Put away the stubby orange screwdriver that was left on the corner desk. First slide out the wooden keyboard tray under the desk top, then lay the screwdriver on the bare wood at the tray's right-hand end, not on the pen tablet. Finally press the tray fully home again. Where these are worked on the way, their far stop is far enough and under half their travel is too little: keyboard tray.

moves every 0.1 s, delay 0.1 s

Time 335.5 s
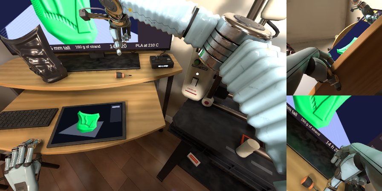C543 R469549386500600499483501598081t516541628i526638627m506639627r491563572l479560563e542522316 L389622307479525594505597476025t516431627i525390627m506389627r489390622l472394606e448618212 E495542

R489527511501498501500t500504500i500495500m500495500
R492526509t500504500i500495500m500495500
R494525506501499500500t500503500m500497500r500500499l501500499
R496521503m500498500r500501500l501500500
R499517502t500504500i500497500m500497500r500500499l501500499
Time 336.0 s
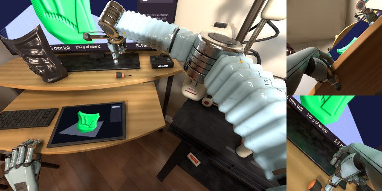C543 R463564393500600499480501598067t516547628i526631627m506631627r491563571l479560563e536529316 L389622307479525594505597476025t516431627i525390627m506389627r489390622l472394606e448618212 E495542

R501513501t499500500i500499500m501499500r500500501l501500500
R501509500t500499500
R501505499i500501500m500501500e500507500
hold
hold
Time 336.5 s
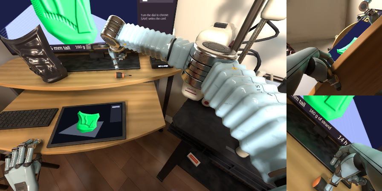C543 R463571394500600500479500598065t516548628i526629627m507630627r491563572l480560563e535534316 L389622307479525595505597476025t516431627i525390627m506389627r489390622l472394606e448618212 E495542

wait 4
R501498499
hold
hold
hold
R502501499
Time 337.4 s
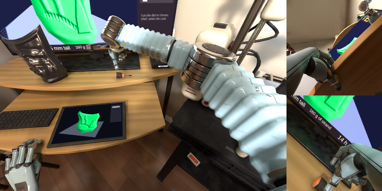C543 R463571394500600500479500598065t516548628i526629627m507630627r491563572l480560563e535534316 L389622307479525595505597476025t516431627i525390627m506389627r489390622l472394606e448618213 E495542

R502503499t500501500i500499500m500499500
R501506499
R500509499
R500512499t500503500i500498500m500498500r500500498l500500499
R501514499t499500500i500499500m501500500r499500500l501500500
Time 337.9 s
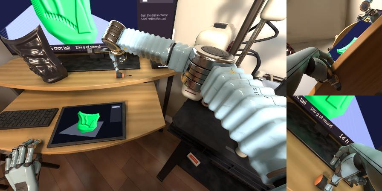C543 R463575394500600500479500598063t516549628i526629627m507629627r491563572l480560563e536536317 L389622307479525595505597476025t516431627i525390627m506389627r489390622l472394606e448618213 E495542

R501515499t500503500i500498500m500498500r500500499l501500499
R501516499t499500500i500499500m500499500r500500501l501500501
R501516499t500503500i500498500m500498500r500500499l501500500
R501515499t500501500i500499500m500499500r499500500
R501514500t500502500i500498500m500498500
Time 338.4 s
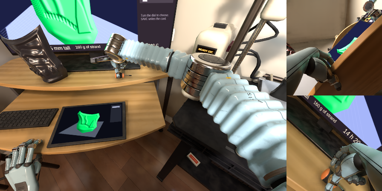C543 R463584393500600500479500598058t516552628i525626627m507627627r491563571l480560562e536540316 L389622307479525595505597476025t516431627i525390627m506389627r489390622l472394606e448618213 E495542

R501511500501500501500i500499500m500499500
R501507499
R501504499
hold
hold
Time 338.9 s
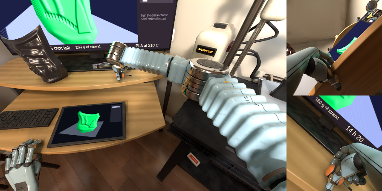C543 R463589394499600500479500598056t516553628i525625627m507626627r490563571l479560562e537543316 L389622307479525595505597476025t516431627i525390627m506389627r489390622l472394606e448618213 E495542

hold
Rt500505500i500495500m500495500
hold
Ri500495500m500495500
Rt500504499i500495500m500495500
Ri500495500m500495500
Rt500504499i500495500m500495500
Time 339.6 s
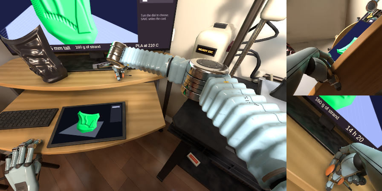C543 R463589394499600500479500598045t516558628i525619627m507620627r490563571l479560562e537543316 L389622307479525595505597476025t516431627i525390627m506389627r489390622l472394606e448618213 E495542

Rt500505499i500495500m500495500
Rt500505499i500500501m500495500
Rt500501500i500499500m500499500
Rt500501500i500497499m500499499
Rt500503500i500495499m500497499r500500497l501500497
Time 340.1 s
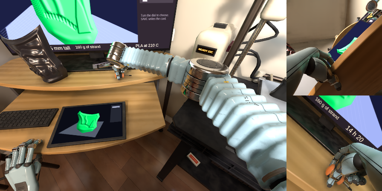C543 R463588394499600500479499598034t516565627i526616628m507614628r490563571l479560562e537543316 L389622307479525595505597476025t516431627i525390627m506389627r489390622l472394606e448618213 E495542

Rt500507499i499495499m500496499r500500496l501500496
Rr500500496
Ri499494499m500495499r500500496l501500496
R500497499r500500496
R501495499r500500496l501500497
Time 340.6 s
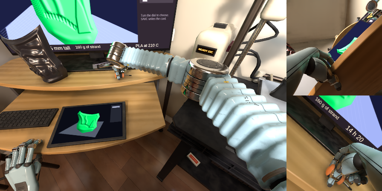C543 R463588394499600500479499598032t516566626i525614627m507614627r491562567l479561558e537543316 L389622307479525595505597476025t516431627i525390627m506389627r489390622l472394606e448618213 E495542

R501493499r500500496l500500497
R502491498
R502488497r499500497l500500497
R503486496500502500500r499501497l501501497
R504486495500504500500
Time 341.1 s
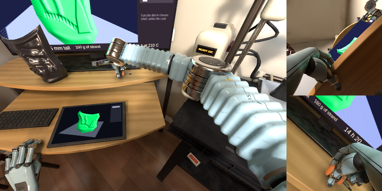C543 R463585393499600500479499598032t516566626i525614627m507614627r491562561l479561553e538541316 L389622307479525595505597476025t516431627i525390627m506389627r489390622l472394606e448618213 E495542

R505486493500506500500t501505500r500502498l500501498
R508486492500509500500
R510486490500511500500
R512486488499512500500r499502499
R514488486499514499500
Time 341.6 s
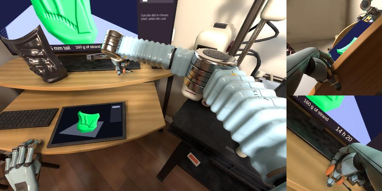C543 R466578389499600501493499600031t516566627i525614627m507613627r491563558l478562551e538537317 L389622307479525595505597476025t516431627i525390627m506389627r489390622l472394606e448618213 E495542

R516490484500515499500e499497500
R517492482500515500500
R519495481499515500500
R519497481499515499500
R519500480499516499500e500492500
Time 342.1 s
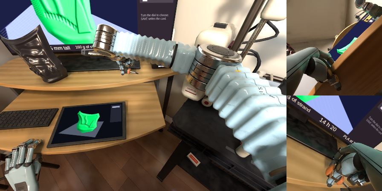C543 R475573381499600501521500598031t516566627i525614627m507613627r490565557l478562551e539535317 L389622307479525595505597476025t516431627i525390627m506389627r489390622l472394606e448618212 E495542

R520502480499517499500e500488500
R520504480499517499500e499489499
R519507480499516499500e498491499
R518510481499517499500e497493499
R517513482499517499500e495495500
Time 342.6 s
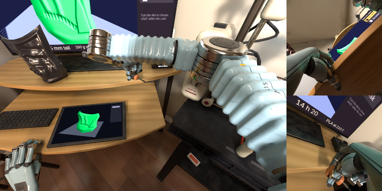C543 R485575370499600501549500587031t516566627i525614627m507613627r490565557l478562551e540531317 L389622307479525595505597476025t516431627i525390627m506389628r489390622l472394606e448618213 E495542

R515513483499517500500e494496499
R514515485499516500500e493498499
R514516487499516499500e492499499
R513517488499516499500e491501499
R510516490500515500500e490500499
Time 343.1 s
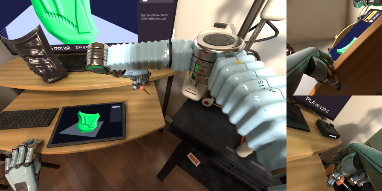C543 R493583362500600500574500567031t516566627i525614627m507613627r490565557l478562551e537529316 L389622307479525595505597476025t516431627i525390627m506389628r489390622l472394606e448618212 E495542

R508517492500514500500e489501499
R507518494499513500500e488503499
R506517494499513500500e487502498
R505516495500512500500e487502498
R504515496500511500500e487502498
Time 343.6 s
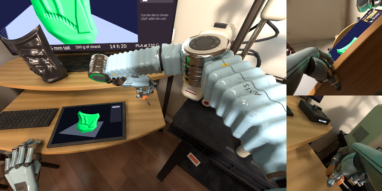C543 R497593358500600500589500545031t516566627i525614627m507613627r490565557l478562551e531530316 L389622307479525594505597476025t516431627i525390627m506389628r489390622l472394606e448618212 E495542

R504513497500510500500e488502498
R503511498500508500500e489501498
R502510499500505500500
R501509499e495501499
R501507499
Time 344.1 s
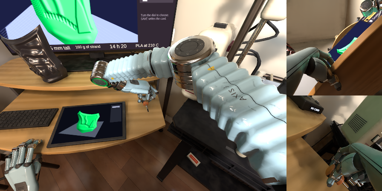C543 R499601357500600500596500529031t516566627i525614627m507613627r490565557l478562551e525532315 L389622307479525595505597476025t516431627i525390627m506389628r489390622l472394606e448618212 E495542

R501504499e496498499
R501503499
R500501500e497497499
hold
hold
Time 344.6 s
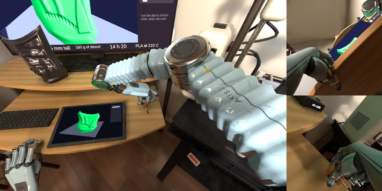C543 R499604357500600500596500529031t516566627i525614627m507613627r490565557l478562551e523531314 L389622307479525595505597476025t516431627i525390627m506389628r489390622l472394606e448618213 E495542

R501498499 Lt501486496m500508497r500502501
hold
R501500499
R501503500e497499499
R501505500 L501499498
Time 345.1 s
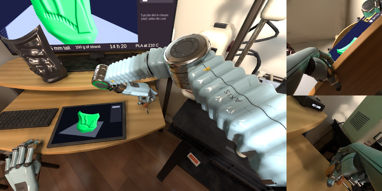C543 R499604357500600500596500529031t516566627i525614627m507613627r490565557l478562551e523531314 L389622307479525595505597476027t516432627i525390627m506389627r489390623l472393606e448618213 E495542

R501504499e495498499
R501505499
R501504499e495498499
R501504499
R500504499e495498499
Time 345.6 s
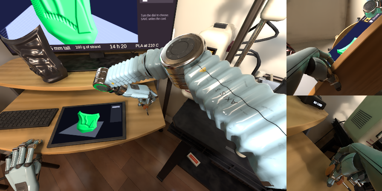C543 R499607357500600500596500529031t516566627i525614627m507613627r490565557l478562551e521530313 L389622307478524595505597476026t516432627i525390627m506389627r489390623l472393606e448618213 E495542

R501504499
R501504500
R501504500
R501504499
R501503499
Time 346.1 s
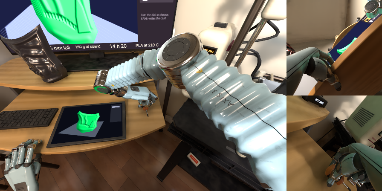C543 R499610357500600500596500529031t516566627i525614627m507613627r490565557l478562551e520530313 L389622307478524595505597476026t516432627i525390627m506389627r489390623l472393606e448618212 E495542

R501503499
R501503499
R501502499
R501501499
R501501500
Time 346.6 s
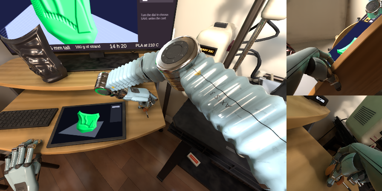C543 R499611357500600500596500529031t516566627i525614627m507613627r490565557l478562551e520532313 L389622307478524595505597476026t516432627i525390627m506389627r489390623l472393606e448618212 E495542

R501502500
R501502499
hold
R501501499
R500501499t499505499i500495500
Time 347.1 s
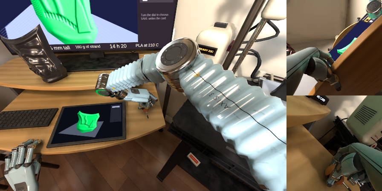C543 R499613357500600500596500529031t516566627i525614627m507613627r490565557l478562551e520532313 L389622307478524595505597476026t516432627i525390627m506389627r489390623l472393606e448618212 E495542

R500501499
hold
R501501500
R501501500
R501501500
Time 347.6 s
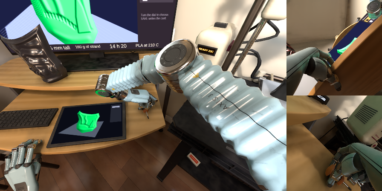C543 R499614357500600500596500529031t515566627i526614628m507613627r490565557l478562551e519533313 L389622307478524595505597476026t516432627i525390627m506389627r489390623l472393606e448618212 E495542

R501499499 L501499499500500500500t502485497i499511499m500508498r500503499
R501499499
hold
hold
hold
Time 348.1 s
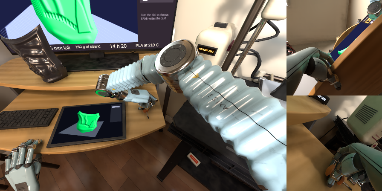C543 R499614357500600500596500529031t515566627i526614628m507613627r490565557l478562551e519533313 L389622307478522595504598479024t516430627i525390628m506389627r489390622l472393606e447618214 E495542

hold
Rt501503500i500497500m500497500
Rt500501500i500499500m500499500
Rt500498500i500502500m500502500
Rt500496500i500504500m500504500
Rt500497500i500503500
Rm500501500
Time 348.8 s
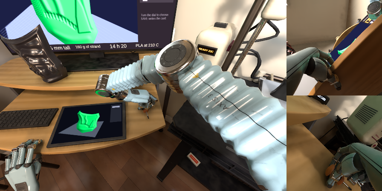C543 R499614357500600500596500529036t515564627i526616628m507616628r490565557l478562551e519533313 L389622307478522595504598478024t516430627i525390628m506389627r489391622l472393606e447618214 E495542

Rt500494501i500502500m500502500r500500502l500500502
Rt500496501r500498509l501499507
Rt501497500r500500507l501499505
Rr500500504l502498505
Rt501495500i500505500m500506500r500498505l502499504
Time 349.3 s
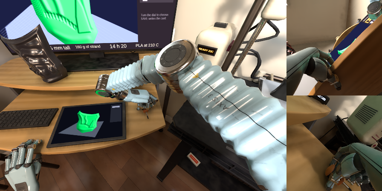C543 R499614357500600500596500529044t516558628i526619628m507619628r490563564l478561556e519533313 L389622307478522595504598478024t516430627i525390628m506389627r489391622l472393606e447618214 E495542

Rr500498505l502499504
Rt500496500r500499504l501500502
Rr500500503l501501502
Rt500496500i500505500m500504500r500501502
Rl500501502
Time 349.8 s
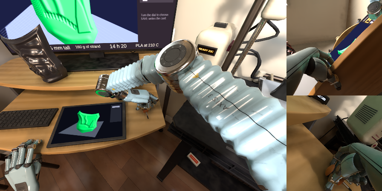C543 R499614357500600500596500529054t516554628i526624628m507625628r491562571l480560561e519533313 L389622307478522595504598478024t516430627i525390628m506389627r489391622l472393606e447618214 E495542

hold
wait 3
R501498499
R501496499
R501492499
R501489499
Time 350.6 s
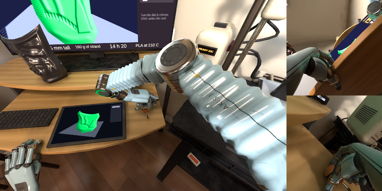C543 R499613357500600500596500529061t516551628i526628628m507628628r491563571l479561563e519533313 L389622307478522595504598478024t516430627i525390628m506389627r489391622l472393606e447618214 E495542

R501487499
R501484500
R501481500
R501479499500499500500t500498500m500501500
R501477498500493499500
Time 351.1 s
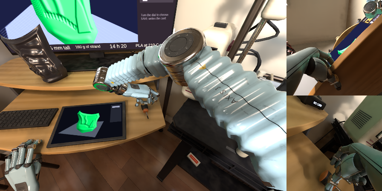C543 R499605357500600500596500529061t516550628i526628628m507628628r491563571l479561563e521527313 L389622307478522595504598478024t516430627i525390628m506389627r489391622l472393606e447618214 E495542

R502476498501487499500t500497500i499503500m500503500
R502476497502484499500
R501475497502483499500t500496500i500504500m499504500
R500474498502482498500t500497500
R500474498502482498500t500496500i500503500m500503500
